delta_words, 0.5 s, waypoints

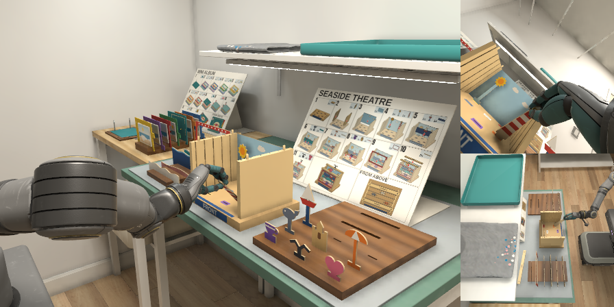R -31 334 854, 63 49 61, 35 -87 34, 0, tips 13 37 103, 19 49 106, 5 48 107. Base. Camera 445, -1 29 96, 100 2 0

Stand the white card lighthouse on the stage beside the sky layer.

R right 9 up 41 away 44 tipnear 23 cw 7 tipleft 27t503510496i499497499m499495496 B500500500
